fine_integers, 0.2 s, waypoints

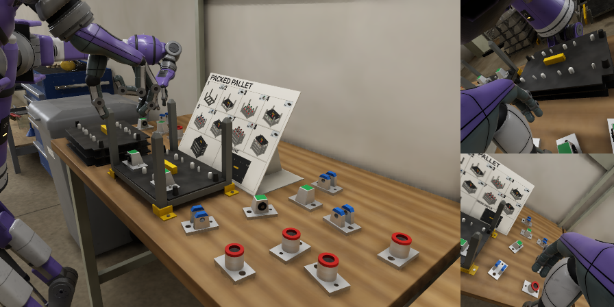R 400 -370 306, 0 0 -100, 95 30 0, 45, tips 15 17 124, 23 77 125, 6 77 125, -10 40 66. L 431 446 121, 0 -2 -100, 44 90 -1, 51, tips 15 -14 124, 24 -80 125, 6 -80 125, -10 -40 66. Base. Camera 482 -972 451, 15 92 -36, 99 -16 0
39952,-37049,30566,-18573,-25288,-8,4519,1460,1686,12423,2320,7706,12545,605,7706,12517,-977,4035,6594,43076,44583,12060,7013,30599,-235,5119,1522,-1352,12436,2419,-7966,12523,646,-7976,12481,-1007,-3994,6614,0,0,0

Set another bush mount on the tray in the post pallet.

39974,-37021,30535,-18563,-25281,-4,4553,1454,1697,12423,2327,7708,12542,599,7709,12512,-975,4035,6603,43285,45957,8176,9582,29974,14,5225,1528,-1359,12438,2417,-8011,12523,604,-8015,12476,-1010,-4019,6577,-13,-6,2
